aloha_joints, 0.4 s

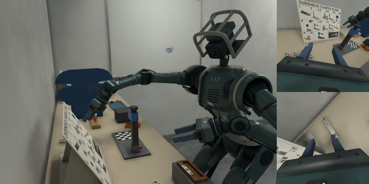R joints 94 25 -96 64 63 -64 -101, 715 -193 140, 62 -11 -78, -45 -86 -24, 52. L joints -14 55 27 133 -102 47 -9, 442 286 195, 81 -51 -30, -53 -85 0, 65. Torso joints 296. Base. Camera 802 963 526, -30 -93 -22, -95 31 -3
[-0.251, 0.957, 0.464, 2.327, -1.782, 0.816, -0.149, 0.59, 1.644, 0.433, -1.670, 1.109, 1.107, -1.117, -1.766, 0.47, 0.296, 0.000, 0.000, 0.000]

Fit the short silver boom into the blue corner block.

[-0.252, 0.956, 0.463, 2.327, -1.783, 0.816, -0.150, 0.59, 1.587, 0.484, -1.758, 1.128, 0.971, -0.926, -2.026, 0.47, 0.296, 0.000, 0.000, 0.000]
